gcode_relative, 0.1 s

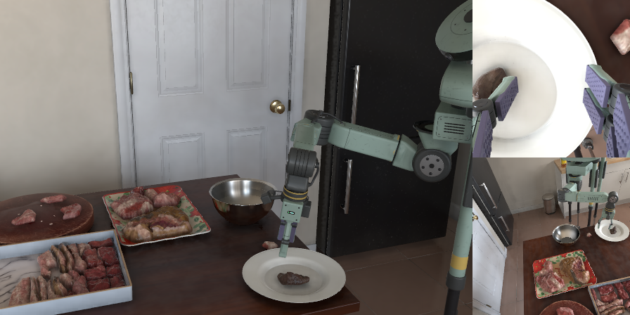R 536 424 75, 15 -2 -99, 26 -96 6, 70. Camera 78 1705 814, 40 -85 -34, -90 -43 1

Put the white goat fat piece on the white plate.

G91 G1 X16.2 Y-19.0 Z0.7 A0.2 B1.8 C0.0 S70.2
